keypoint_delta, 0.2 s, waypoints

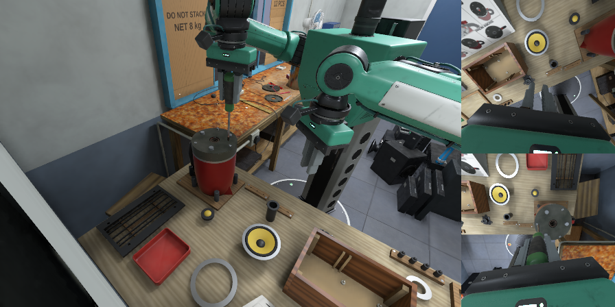R 5 217 529, 0 100 0, -89 0 45, 29. L 190 305 361, 0 100 0, -26 0 97, 15. Base. Camera 602, 2 61 79, 100 -4 0

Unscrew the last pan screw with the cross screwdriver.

R489500502470500507532500494 L499500500 B500500500
